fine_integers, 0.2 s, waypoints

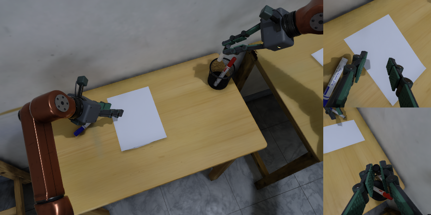R 783 -115 261, 41 54 -73, 91 -27 31, 15. L 786 294 83, 20 -51 -83, -77 -61 19, 46. Camera 352 255 935, 41 -14 -90, -33 -94 -1
78290,-11510,26144,-21326,-17827,-10683,1487,78639,29437,8252,24374,-10994,5723,4614

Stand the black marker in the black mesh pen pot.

78281,-11504,26149,-21336,-17829,-10673,35,79949,35839,7038,23705,-12844,7264,4615
